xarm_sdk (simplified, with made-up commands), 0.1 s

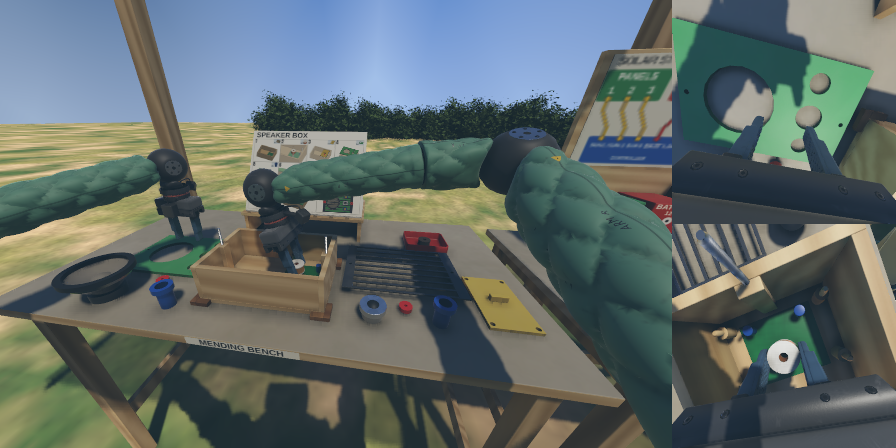R 621 143 56, -6 -30 -95, -98 22 0, 39. L 724 496 74, 0 0 -100, -8 -100 0, 56. Camera 154 12 396, 90 6 -42, 7 -100 0
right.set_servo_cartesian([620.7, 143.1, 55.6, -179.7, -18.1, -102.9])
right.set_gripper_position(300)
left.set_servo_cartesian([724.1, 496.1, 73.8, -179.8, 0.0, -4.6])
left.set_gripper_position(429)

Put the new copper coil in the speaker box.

right.set_servo_cartesian([619.9, 143.0, 51.2, -179.7, -18.1, -102.9])
right.set_gripper_position(143)
left.set_servo_cartesian([724.2, 496.0, 73.7, -179.8, 0.0, -4.6])
